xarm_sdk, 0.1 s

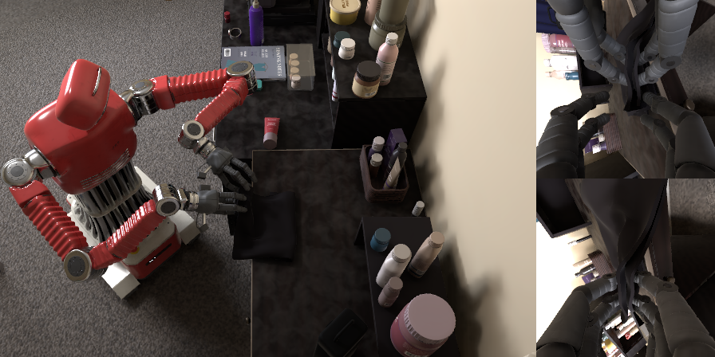R 671 181 65, 50 75 -44, -54 -13 -83, 0, tips 18 -8 148, 18 8 148, -18 9 147, -18 -7 147. L 643 234 84, 91 12 -40, -40 -5 -92, 46, tips 18 31 147, 18 -31 147, -18 -31 147, -18 31 147. Camera 1248 -284 1300, -39 40 -83, 72 70 0
right.set_servo_cartesian([671.4, 181.0, 65.2, -117.8, 19.8, -43.7])
right.set_gripper_position(2)
right.move_thumb(18.0, -8.2, 147.5)
right.move_index(18.4, 8.1, 147.7)
right.move_middle(-18.4, 9.2, 147.4)
right.move_ring(-18.4, -6.7, 147.4)
left.set_servo_cartesian([643.3, 234.0, 84.4, -113.8, 0.3, -82.6])
left.set_gripper_position(309)
left.move_thumb(18.4, 31.1, 146.6)
left.move_index(18.4, -30.7, 146.7)
left.move_middle(-18.4, -30.8, 146.7)
left.move_ring(-18.4, 30.8, 146.6)

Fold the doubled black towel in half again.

right.set_servo_cartesian([669.7, 180.2, 62.1, -114.0, 16.1, -41.5])
right.set_gripper_position(0)
right.move_thumb(18.4, 19.9, 130.9)
right.move_index(18.4, -30.8, 122.0)
right.move_middle(-18.4, -28.1, 123.0)
right.move_ring(-18.4, 30.3, 122.0)
left.set_servo_cartesian([643.9, 231.9, 75.7, -113.7, 0.3, -82.6])
left.set_gripper_position(333)
left.move_thumb(18.4, 34.1, 146.6)
left.move_index(18.4, -33.8, 146.7)
left.move_middle(-18.4, -33.8, 146.7)
left.move_ring(-18.4, 33.8, 146.6)
